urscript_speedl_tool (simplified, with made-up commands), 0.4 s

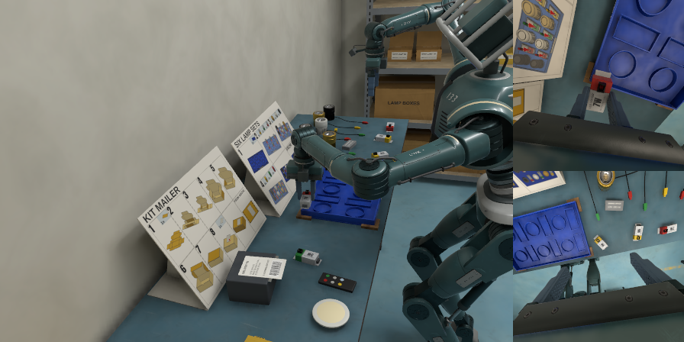R 400 504 1540, 0 100 0, 37 0 93, 110. L 93 719 1151, 0 100 0, 96 0 -27, 32. Base. Camera 1605, -5 47 88, 100 10 0

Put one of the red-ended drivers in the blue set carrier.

right: speedl(in_tool([0.000, 0.000, 0.000, 0.00, 0.00, 0.00]), a=5)
right: rq_move(0)
left: speedl(in_tool([0.050, 0.023, 0.002, 0.00, 0.00, 0.71]), a=5)
left: rq_move(194)
set_base([0.000, 0.000, 0.000])
